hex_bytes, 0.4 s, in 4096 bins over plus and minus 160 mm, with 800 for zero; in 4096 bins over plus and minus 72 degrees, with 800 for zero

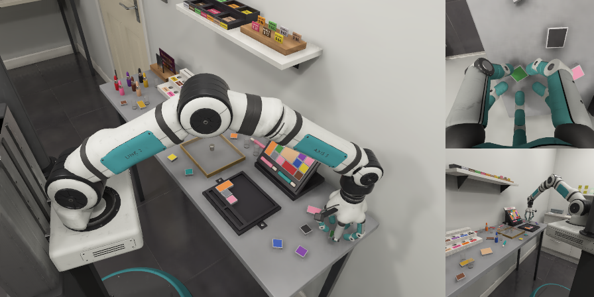R 332 795 540, 0 100 0, 45 0 90, 44, tips 0 -29 146, 28 -9 147, 18 25 146, -17 24 146, -28 -9 147. Base. Camera 826, 0 67 74, 100 0 0

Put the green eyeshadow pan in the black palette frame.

8097F4871800800800CCE8008528007B58128017E97DF80082A7C280184B81D802800800800
